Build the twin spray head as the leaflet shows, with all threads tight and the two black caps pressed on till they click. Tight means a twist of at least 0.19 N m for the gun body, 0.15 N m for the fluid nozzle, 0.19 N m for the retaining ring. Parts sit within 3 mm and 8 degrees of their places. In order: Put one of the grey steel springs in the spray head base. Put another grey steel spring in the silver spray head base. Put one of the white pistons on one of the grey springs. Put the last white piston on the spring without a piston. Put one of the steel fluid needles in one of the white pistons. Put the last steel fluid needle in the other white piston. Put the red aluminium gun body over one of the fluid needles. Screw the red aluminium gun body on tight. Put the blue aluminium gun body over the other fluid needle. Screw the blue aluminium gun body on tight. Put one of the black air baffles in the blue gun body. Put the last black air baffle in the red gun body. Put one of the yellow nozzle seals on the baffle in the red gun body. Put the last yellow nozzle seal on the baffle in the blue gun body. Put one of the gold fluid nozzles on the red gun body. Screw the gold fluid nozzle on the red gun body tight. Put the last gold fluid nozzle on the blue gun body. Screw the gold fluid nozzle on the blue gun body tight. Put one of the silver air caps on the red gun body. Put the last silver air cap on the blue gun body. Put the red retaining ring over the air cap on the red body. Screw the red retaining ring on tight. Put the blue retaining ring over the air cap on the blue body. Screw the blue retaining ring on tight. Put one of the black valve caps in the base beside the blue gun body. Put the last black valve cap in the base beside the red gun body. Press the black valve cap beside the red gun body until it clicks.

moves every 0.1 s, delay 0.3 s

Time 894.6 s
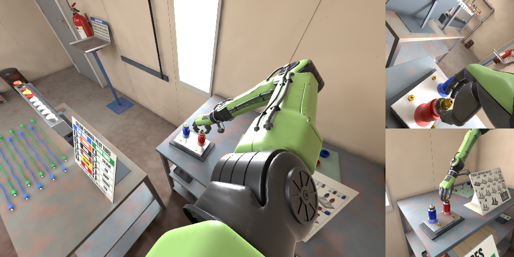C550 R514662379503599513406499533032t515523624i523570625m507570626r490541566e571558337 E448550

Ri500494500m500495500
Rt500505500i500494500m500495500
Rt500499500i500494500m500494500
Ri500494500m500499500
Rt500506499i500498499m500498499
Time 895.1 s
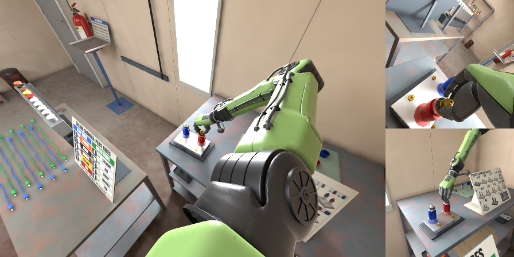C550 R514662379503599513406499533017t515529625i524562626m507561626r490541566e571558337 E448550

Rt501519495i499495497m499494496r500500498
R501500499499502500500t502525492i498492496m499490495r500500497
R500500500497508501500
R499500501495513502500i498490497r500500497
R499500501494515502500m499489495r500500497
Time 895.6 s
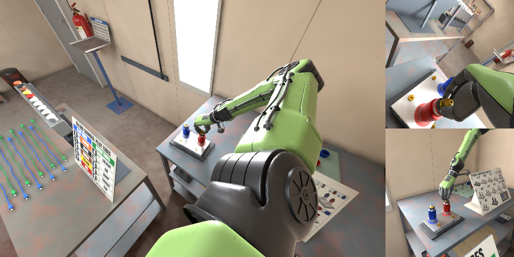C550 R514662379503599512406499534013t515530625i524558625m506559625r490541565e571558337 E448550

R500500501494515502500t503524491i498489496m499488495
R500501501495516502500t503526490i498488495m500488494r500501497
R499501500496516502500m500488494
R499501500497516501500t503529488i497487495m500487494r500501497
R499501500498515500500i497488495
